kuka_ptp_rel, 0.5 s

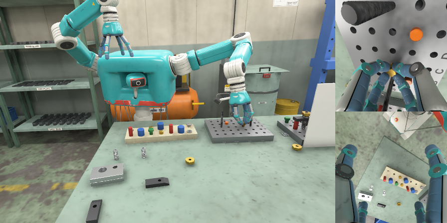R joints 122 21 -53 72 113 -115 -1, 352 40 322, 0 0 -100, 0 100 0, 126, tips 0 -73 123, 72 0 123, 0 72 123, -72 0 123. L joints 76 114 -84 116 -92 67 -101, 362 573 48, 17 21 -96, -51 -82 -27, 11, tips 0 11 123, 12 0 123, 0 -13 122, -14 0 123. Torso joints 355. Base. Camera 1156 452 395, -91 -22 -36, -22 97 -4

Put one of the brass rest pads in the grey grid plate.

L: PTP_REL {A1 -0.52, A2 -0.13, A3 -0.37, A4 0.04, A5 -0.44, A6 -0.82, A7 0.24}
L: GRIP(0.0)
L: SET_thumb({thumb_x 2.0, thumb_y 8.9, thumb_z 5.0})
L: SET_index({index_x 12.1, index_y 2.0, index_z 9.0})
L: SET_middle({middle_x 4.0, middle_y -16.1, middle_z 11.0})
L: SET_ring({ring_x -16.9, ring_y 2.0, ring_z 12.9})
